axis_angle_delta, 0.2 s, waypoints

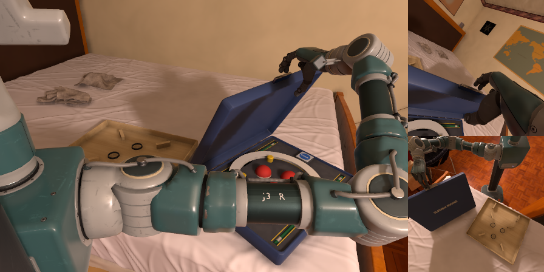R 398 -581 393, 50 10 -86, 85 16 51, 68, tips 15 5 125, 24 89 125, 6 87 125, -10 40 66, -21 39 60. Base. Camera -251 -187 648, 83 -19 -53, -20 -98 4

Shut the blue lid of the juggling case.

position: -3.5 -2.7 -2.6; gripper: 6.8; thumb: 0.0 0.0 0.0; index: 0.0 0.0 0.1; middle: 0.0 0.1 0.0; ring: 0.0 0.0 0.0; little: 0.0 0.0 0.0
base: 0.0 0.0 0.0
